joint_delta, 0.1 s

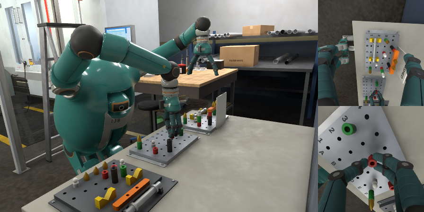R joints 137 50 -109 104 114 -66 102, 470 -66 51, 0 -1 -100, 86 -51 0, 7, tips 0 -13 145, 12 11 146, -12 12 147. L joints 137 97 -86 109 -63 104 43, 416 333 226, 0 0 -100, 100 -1 0, 126, tips 0 75 145, 12 -74 147, -12 -74 147. Torso joints 407. Base. Camera 908 -757 390, -56 78 -27, 82 57 -4

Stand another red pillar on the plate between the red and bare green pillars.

R499498497505491505508493t500509496i500495498m500492497 B500500500
